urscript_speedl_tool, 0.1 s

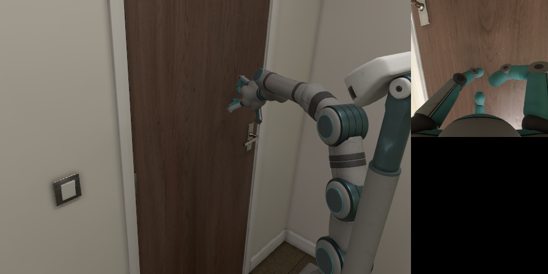R 148 512 1480, -48 43 76, -81 -54 -21, 20, tips 0 0 179, 25 15 132, -25 15 132. Camera 1775, 1 42 91, 100 -3 0

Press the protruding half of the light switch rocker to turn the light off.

speedl(in_tool([0.181, 0.075, -0.140, 0.02, 0.14, 0.30]), a=5)
rq_move(228)
set_thumb([0.000, 0.000, 0.000])
set_index([0.000, 0.000, 0.000])
set_middle([0.000, 0.000, 0.000])
